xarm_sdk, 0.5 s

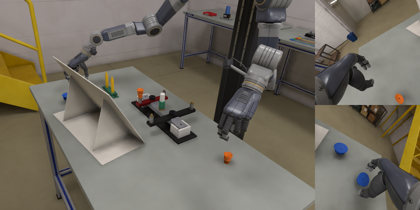R 601 -471 59, -1 0 -100, 97 -26 0, 71, tips 15 4 125, 24 90 125, 6 89 125, -10 40 66, -22 39 60. L 420 400 193, 0 0 -100, -97 -25 0, 37, tips 15 -21 124, 24 -73 125, 6 -73 125, -10 -40 66, -21 -39 60. Base. Camera 962 792 635, -50 -71 -50, -83 55 5
right.set_servo_cartesian([601.1, -470.7, 58.5, -179.7, 0.1, 74.9])
right.set_gripper_position(624)
right.move_thumb(14.5, 3.8, 124.6)
right.move_index(24.1, 89.5, 125.2)
right.move_middle(6.0, 89.0, 125.4)
right.move_ring(-9.5, 39.8, 65.6)
right.move_little(-21.7, 39.0, 59.5)
left.set_servo_cartesian([420.2, 400.0, 192.9, -179.8, 0.1, -75.5])
left.set_gripper_position(328)
left.move_thumb(14.7, -20.7, 124.0)
left.move_index(24.0, -72.9, 125.4)
left.move_middle(6.3, -72.5, 124.9)
left.move_ring(-10.0, -40.4, 65.7)
left.move_little(-21.4, -38.9, 59.7)
base.move(0.0, 0.0, 0.0)

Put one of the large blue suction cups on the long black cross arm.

right.set_servo_cartesian([601.8, -470.3, 29.9, -179.8, 0.2, 75.1])
right.set_gripper_position(622)
right.move_thumb(14.6, 4.4, 124.6)
right.move_index(24.0, 88.7, 126.0)
right.move_middle(6.0, 88.4, 125.4)
right.move_ring(-9.5, 39.8, 65.1)
right.move_little(-21.6, 39.0, 59.0)
left.set_servo_cartesian([420.4, 399.9, 193.0, -179.8, 0.1, -75.5])
left.set_gripper_position(326)
left.move_thumb(15.3, -21.3, 123.7)
left.move_index(24.0, -73.6, 125.6)
left.move_middle(6.4, -72.0, 124.7)
left.move_ring(-10.0, -40.4, 65.3)
left.move_little(-21.2, -39.0, 59.7)
base.move(0.0, -0.1, 0.0)
